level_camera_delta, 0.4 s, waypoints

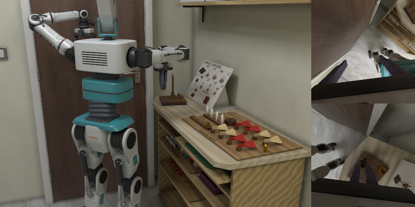R 48 540 2206, -1 100 0, 86 1 51, 17. L -472 294 2156, 0 100 0, 89 0 -46, 128. Base. Camera 1492, 0 29 96, 100 1 0

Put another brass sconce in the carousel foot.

R508508504500501499483 L500500500500500500500 B500500500
